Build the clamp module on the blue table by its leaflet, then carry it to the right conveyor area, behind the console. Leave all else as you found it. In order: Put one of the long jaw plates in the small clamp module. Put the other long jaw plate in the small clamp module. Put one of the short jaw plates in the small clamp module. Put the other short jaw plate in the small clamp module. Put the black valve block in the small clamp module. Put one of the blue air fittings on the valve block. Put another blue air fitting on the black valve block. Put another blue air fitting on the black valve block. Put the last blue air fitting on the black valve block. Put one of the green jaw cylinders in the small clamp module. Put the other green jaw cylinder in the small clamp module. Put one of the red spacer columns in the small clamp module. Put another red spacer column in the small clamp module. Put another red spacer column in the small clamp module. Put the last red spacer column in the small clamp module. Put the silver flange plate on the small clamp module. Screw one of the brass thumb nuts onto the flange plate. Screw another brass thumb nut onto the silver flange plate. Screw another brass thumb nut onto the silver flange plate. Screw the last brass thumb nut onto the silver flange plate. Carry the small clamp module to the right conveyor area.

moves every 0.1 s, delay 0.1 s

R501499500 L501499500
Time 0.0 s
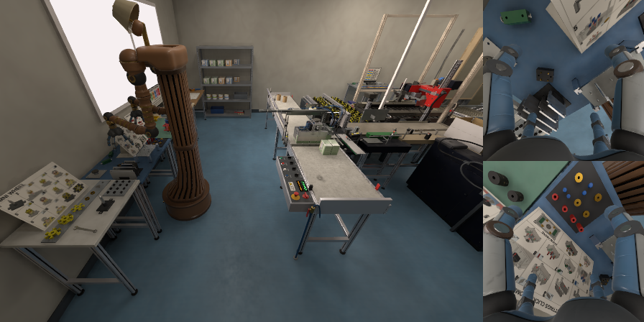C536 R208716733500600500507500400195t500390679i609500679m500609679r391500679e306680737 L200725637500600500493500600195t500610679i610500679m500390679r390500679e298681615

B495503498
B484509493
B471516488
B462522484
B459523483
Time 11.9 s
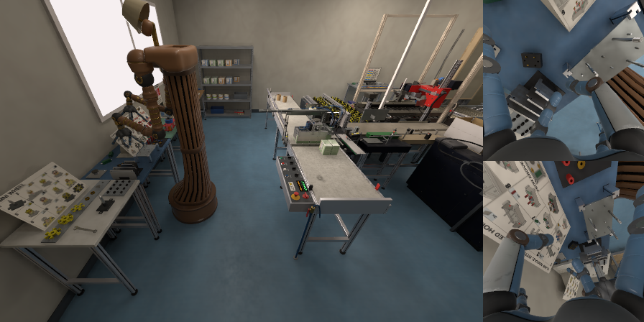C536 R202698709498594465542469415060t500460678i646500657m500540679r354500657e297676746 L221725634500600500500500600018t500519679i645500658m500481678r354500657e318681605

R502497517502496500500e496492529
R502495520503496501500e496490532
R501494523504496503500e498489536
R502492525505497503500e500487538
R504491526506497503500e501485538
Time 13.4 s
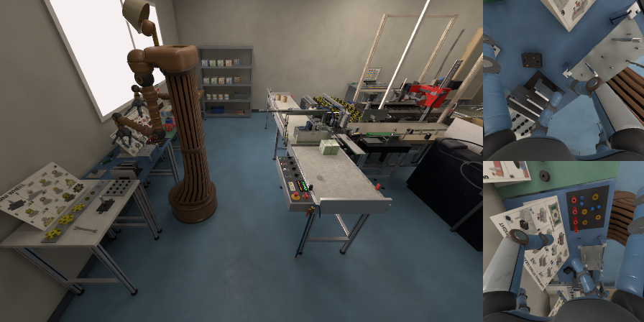C536 R213692745492599490560497420060t500460678i646500657m500540679r354500657e308653797 L221725634500600500500500600018t500519679i645500658m500481678r354500657e318681605

R519501514504497499500e512484519
R519502512503498498500e512485517
R519502511502498498500e511485515
R519501510502498498500e511486514
R519501509502499498500e510487513
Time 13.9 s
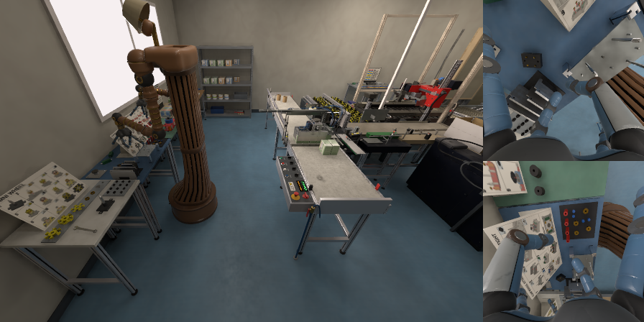C536 R223693753494600495564500423060t500460678i646500657m500540679r354500657e316644806 L221725634500600500500500600018t500519679i645500658m500481678r354500657e318681605

R517502509502499498500e509488511
R516502508502499498500e508489509
R515501506501499498500e507490508
R514501505501499498500e507491507
R512501504501499498500e506493506
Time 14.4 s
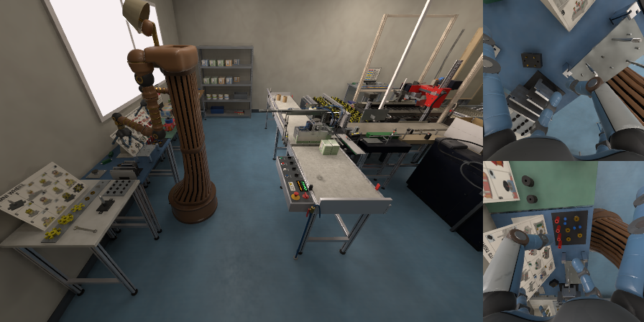C536 R231694758498600499565501424060t500460678i646500657m500540679r354500657e322638812 L221725634500600500500500600018t500519679i645500658m500481678r354500657e318681605

R511501503e504494504
R509500502501500499500e504495504
R507500501e502496503
R505500500500500499500
R503499500
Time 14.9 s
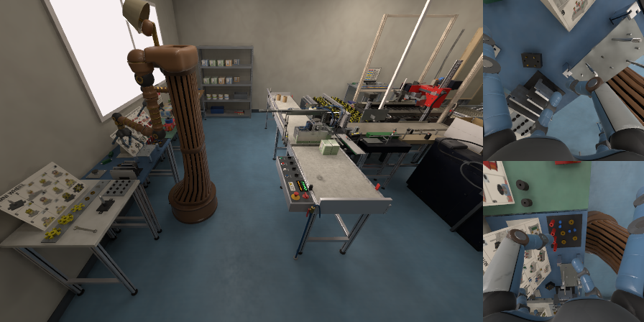C536 R236695760500600500566500425060t500460678i646500657m500540679r354500657e325636814 L221725634500600500500500600018t500519679i645500658m500481678r354500657e318681605

hold
hold
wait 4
R501499498
hold
hold
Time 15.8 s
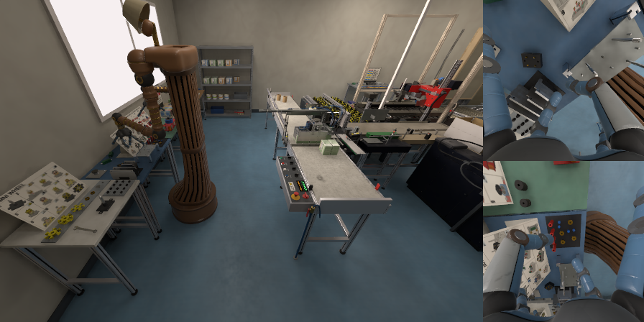C536 R236695760500600500566500425060t500460678i646500657m500540679r354500657e324636814 L221725634500600500500500600018t500519679i645500658m500481678r354500657e318681605

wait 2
L501499500
L500498502501501500500
L498497504501502501500
L496495506501502501500
L495494508501503501500
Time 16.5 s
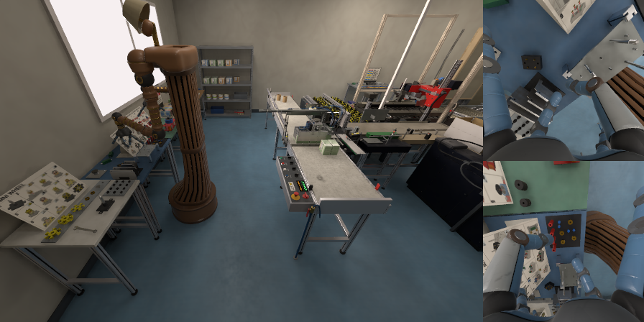C536 R236695760500600500566500425060t500460678i646500657m500540679r354500657e324636814 L220724636499600501502499600018t500519679i645500658m500481678r354500657e316681606

L494493509501504502500
L494492511502504502500
L493491512502504502500
L491490513502505502500
L490488515502507502500
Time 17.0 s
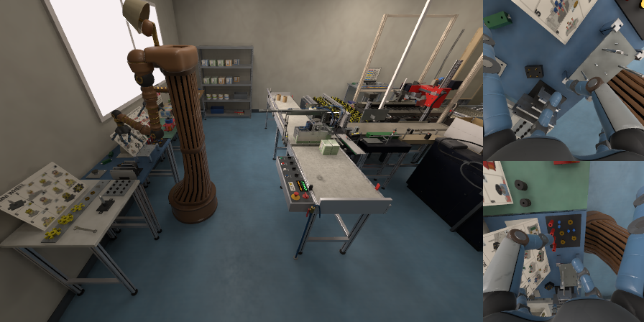C536 R236695760500600500566500425060t500460678i646500657m500540679r354500657e324636814 L215719643496600504510497599018t500519679i645500658m500481678r354500657e311680607

L490487515502507503500
L489486516502507503500e484498500
L488485516502508503500
L486483517502510504500
L487484516502510504500
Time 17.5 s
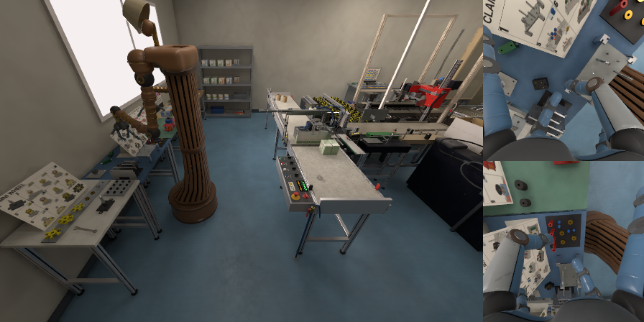C536 R236695760500600500566500425060t500460678i646500657m500540679r354500657e324636814 L208711653491599508526495596018t500519679i645500658m500481678r354500657e303679608

L489485515501510503500e480496496
R502499499 L489484514500510503500e477495493
L489484512500510504500e478495493
L490484511500511504500e479495493
L490485509499511504500e478494491
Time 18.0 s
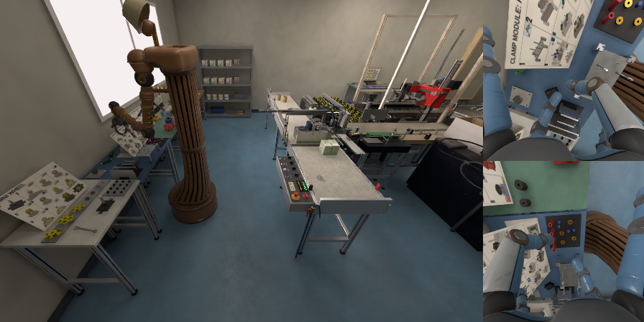C536 R236695760500600500566500425060t500460678i646500657m500540679r354500657e325636814 L201703661487599510545497589018t500519679i645500658m500481678r354500657e292677605

L491487506498511503500e478493489
L493489504498512503500e478493488
L494490503498511503500e479493485
L495491501498510503500e479492483
L496491499498509503500e481491481
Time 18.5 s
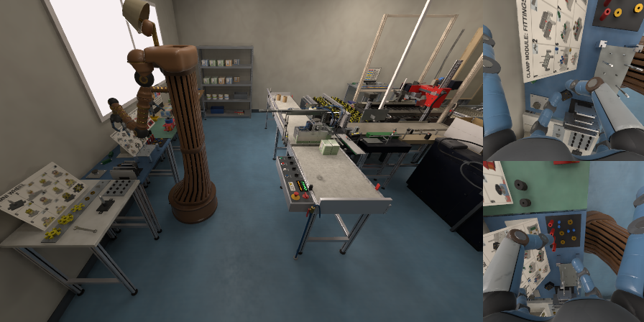C536 R236695760500600500566500425060t500460678i646500657m500540679r354500657e325636814 L196697664482598508563505578018t500519679i645500658m500481678r354500657e281673598

L497492497499507503500e483491479
L499492495500504502500e484491477
L500493493501502502500e486491476
L499493489502500501500e489490474
L499493485503499501500e490490473
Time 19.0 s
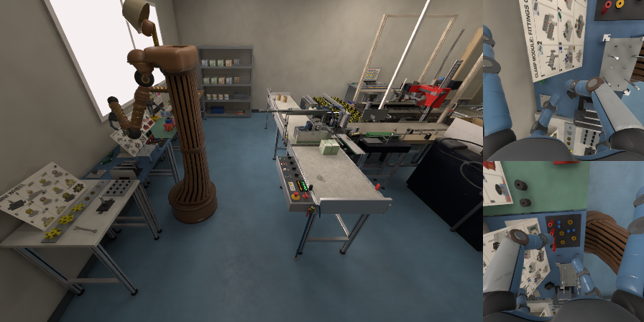C536 R236695760500600500566500425060t500460678i646500657m500540679r354500657e325636814 L194693661478597509568509573018t500519679i645500658m500481678r354500657e274669585

L498494481503497501500e492490471
L497496476502495500500e493489471
L496496472502495499500e494488470
L496497468501494499500e496487469
L496498465501493499500e499487468
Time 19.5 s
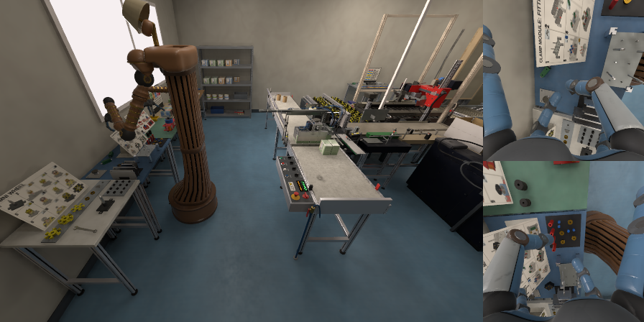C536 R236695760500600500566500425060t500460678i646500657m500540679r354500657e325636814 L192691648476597510561507579018t500519679i645500658m500481678r354500657e272663568

L498498463501493499500e501487468
L500499461500493498500e503487468
L501501459500493498500e505486468
L503502459500492498500e507486469
L505502460499492498500e509486470
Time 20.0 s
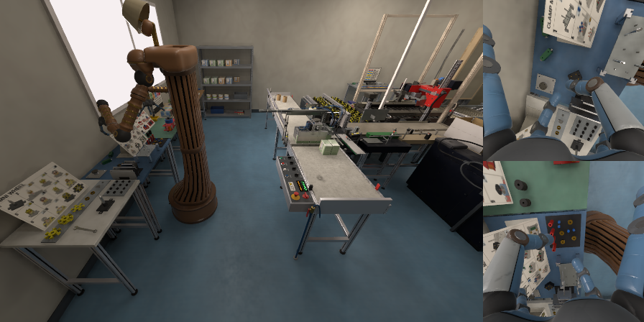C536 R236695760500600500566500425060t500460678i646500657m500540679r354500657e325636814 L191692626477597507549505587018t500519679i645500658m500481678r354500657e276656550

L507502461499492497500e510485471
L510504461500492497500e512486472
L512505461500492496500e514486473
L514505462500493496500e514486475
L515504464500493496500e515486476
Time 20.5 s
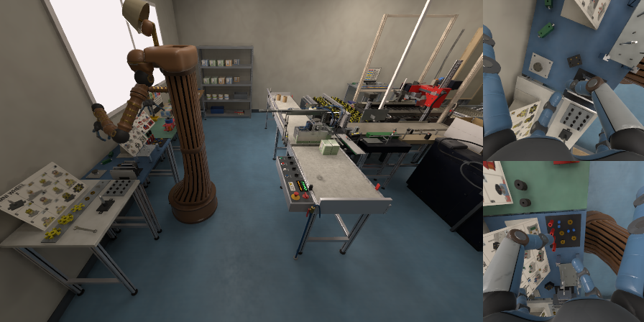C536 R236695760500600500566500425060t500460678i646500657m500540679r354500657e325636814 L197694605481598504536503593018t500519679i645500658m500481678r354500657e285649534

L516505466499492496500e516487478
L517505468499492496500e516487480
L518506470500493496500e517488481
L519505471500493496500e518489483
L520505473500493496500e517489485
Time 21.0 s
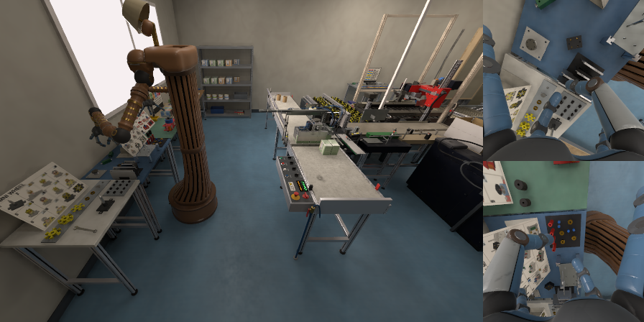C536 R236695760500600500566500425060t500460678i646500657m500540679r354500657e325636814 L206698587487599501522502598018t500519679i645500658m500481678r354500657e296642523

L520505474500494496500e517488485
L519505477500494496500e516490487
L519504479500494496500e515490489
L518503481500494497500e514491490
L518503483500495497500e513492491
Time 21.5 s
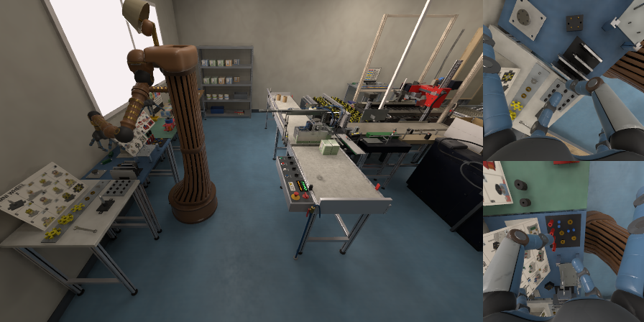C536 R236695760500600500566500425060t500460678i646500657m500540679r354500657e325636814 L217700575494600500510501599018t500519679i645500658m500481678r354500657e307636515

L517503485500495497500e512493493
L515503487500495497500e510493494
L513503489500496497500e509494495
L512502490500497498500e508495496
L510501492500498498500e507496496
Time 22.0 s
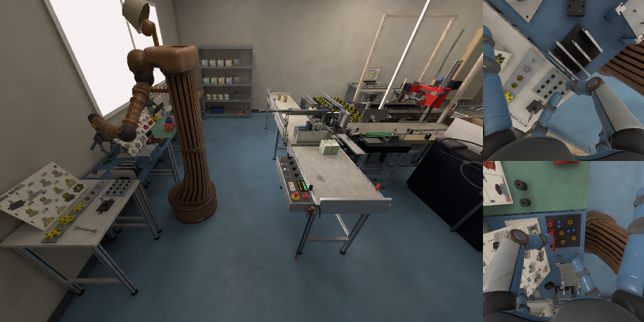C536 R236695760500600500566500425060t500460678i646500657m500540679r354500657e325636814 L224702568498600500502500600018t500519679i645500658m500481678r354500657e314633512

L508501494500498499500e505497497
L506501496500498499500e503498498
L505500498
L503499499
hold
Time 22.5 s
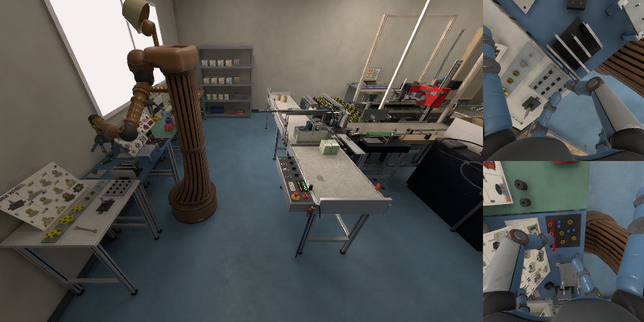C536 R236695760500600500566500425060t500460678i646500657m500540679r354500657e325636814 L227703566500600500500500600018t500519679i645500658m500481678r354500657e316632511

hold
R501501500 L501501500
R501506500e498507500 L501506500e498506500
R501513500e498515500 L501513500e498514500
R501518500e498520500 L501519500e499520500
R501523500e499521500 L501523500e499522501
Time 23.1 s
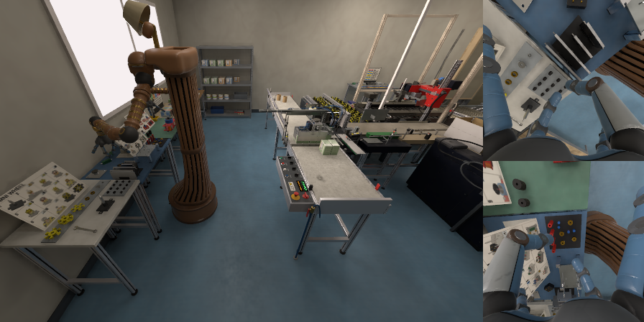C536 R236701760500600500566500425060t500460678i646500657m500540679r354500657e325641814 L227709566500600500500500600018t500519679i645500658m500481678r354500657e316637511

R501525500e500522499 L501524500e499522501
R501523500e500521499 L501523500e499522501
R501520500e499520500 L502520500e499521501
R502519500e499520500 L502519500e499520500
R502519500e499520500 L501519500e499520500
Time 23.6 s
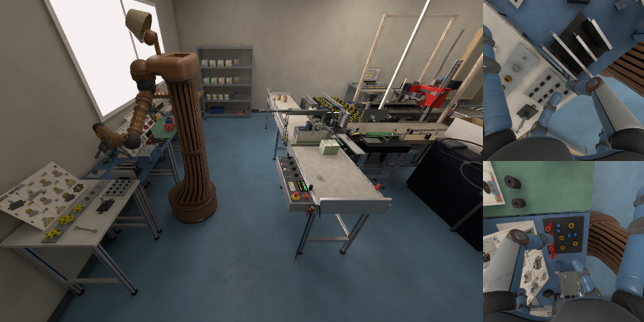C536 R236714760500600500566500425060t500460678i646500657m500540679r354500657e325653813 L227721566500600500500500600018t500519679i645500658m500481678r354500657e316649511

R501518500e498520500 L501518500e498520500
R500519500e498520500 L501519500e498520500
R501519500e498520500 L501519500e499520500
R501519500e499520500 L501519500e499520500
R501518500e499520500 L501518500e499520500
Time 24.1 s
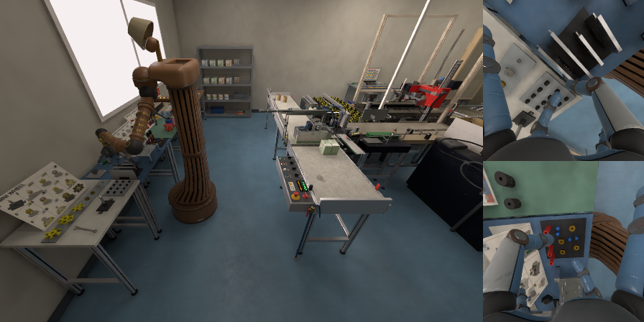C536 R236725760500600500566500425060t500460678i646500657m500540679r354500657e325664813 L227732566500600500500500600018t500519679i645500658m500481678r354500657e316660511

R501514500e498519500 L501514500e498518499
R501508500e497514501 L501508500e498513498
Re498506501
hold
hold
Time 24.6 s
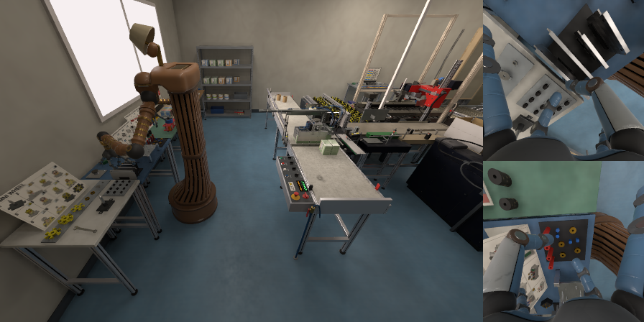C536 R236729760500600500566500425060t500460678i646500657m500540679r354500657e325670814 L227737566500600500500500600018t500519679i645500658m500481678r354500657e316666511

hold
hold
L502508502
L504516504
L504517503
L503514503
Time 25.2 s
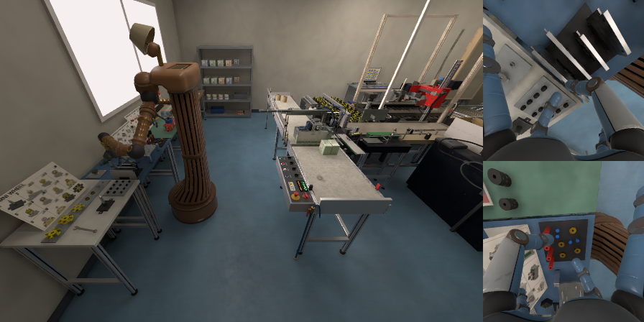C536 R236729760500600500566500425060t500460678i646500657m500540679r354500657e324670814 L228741567500600500500500600018t500519679i645500658m500481678r354500657e317668512

L502508502
hold
hold
hold
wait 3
L501507501499501500500
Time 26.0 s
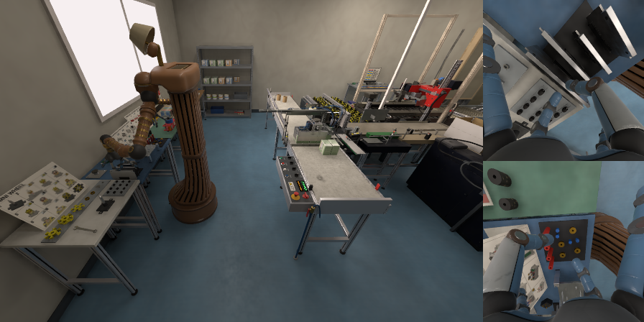C536 R236729760500600500566500425060t500460678i646500657m500540679r354500657e324670814 L228744567500600500500500600018t500519679i645500658m500481678r354500657e317669513

L501515501
L500516501499500501500
L500513500499500501500e498502502
L501508500
hold
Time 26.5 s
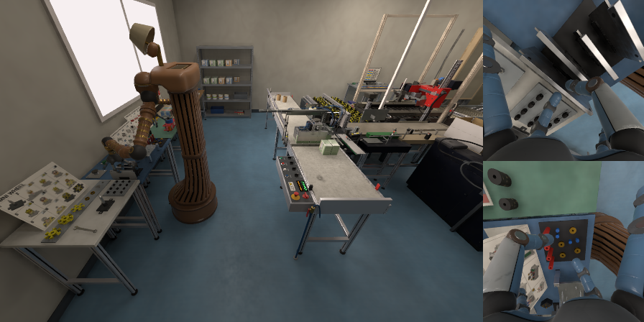C536 R236729760500600500566500425060t500460678i646500657m500540679r354500657e325670814 L228751568500600498500502600018t500519679i645500658m500481678r354500657e317670514

hold
hold
Lt500495500m500504500
hold
Lt500495500m500505500
Lt500495500m500505500
